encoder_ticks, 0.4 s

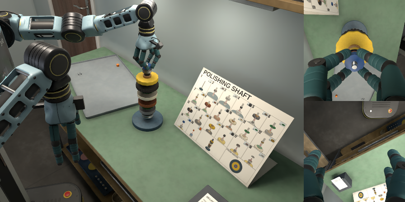R joints 48 82 -20 128 -77 115 135, 339 -333 352, 0 0 -100, 0 100 0, 112, tips 19 -66 131, 19 66 131, -19 66 131, -19 -66 131. L joints 83 -5 -36 34 38 -110 50, 618 84 308, 0 0 -100, -91 -42 0, 8, tips 19 11 130, 19 -13 130, -19 -12 130, -19 14 130. Torso joints 744. Base. Camera 453 -816 812, 16 78 -60, 98 -20 0
2592,2978,1816,3501,1173,3358,3589,112,19,-66,131,19,66,131,-19,66,131,-19,-66,131,2997,1989,1640,2430,2480,792,2620,8,19,11,130,19,-13,130,-19,-12,130,-19,14,130,744,0,0,2048

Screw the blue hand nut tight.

2592,2977,1816,3501,1173,3358,3589,112,19,-66,131,19,66,131,-19,66,131,-19,-66,131,3012,1998,1588,2418,2537,802,1960,0,18,6,128,19,-3,126,-19,-3,126,-19,3,125,744,0,0,2048
